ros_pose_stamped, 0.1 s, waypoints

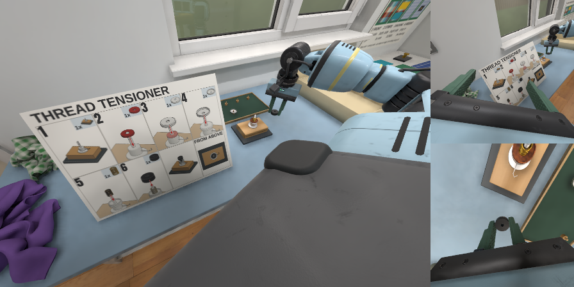R 404 -578 822, -2 0 -100, 96 29 -2, 28. L 422 147 1109, 58 -76 -28, -79 -47 -38, 110. Base. Head -42 50. Camera 202 -52 1201, 48 -43 -76, -67 -74 0
right_pose: {position: {x: 0.4036, y: -0.5776, z: 0.8221}, orientation: {x: -0.597, y: -0.802, z: 0.005, w: 0.006}}
right_gripper: {position: 0.0281}
left_pose: {position: {x: 0.4216, y: 0.1468, z: 1.1087}, orientation: {x: 0.630, y: -0.493, z: 0.582, w: 0.150}}
left_gripper: {position: 0.1100}
base: {forward: 0.0000, left: 0.0000, turn_left: 0.000}
head: {pan: -0.734, tilt: 0.871}

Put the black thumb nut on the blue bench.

right_pose: {position: {x: 0.4018, y: -0.5960, z: 0.7936}, orientation: {x: -0.662, y: -0.749, z: 0.004, w: 0.005}}
right_gripper: {position: 0.0231}
head: {pan: -0.716, tilt: 0.874}
